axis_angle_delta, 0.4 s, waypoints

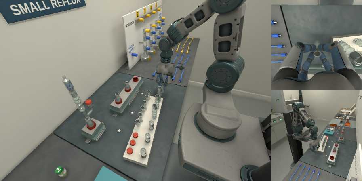R 346 -247 98, 0 0 -100, 70 71 0, 20, tips 0 -17 157, 20 0 157, 0 22 158, -20 0 157. Base. Camera 193 390 604, 38 -65 -66, -89 -45 -7

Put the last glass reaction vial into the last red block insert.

position: 14.8 -0.4 6.2; rotation: -0.35 0.82 -0.44 0.1; gripper: 0.5; thumb: 0.0 1.0 -0.5; index: -1.4 0.0 -0.7; middle: 0.0 -1.6 -0.7; ring: 1.5 0.0 -0.7
base: 0.0 0.0 0.0
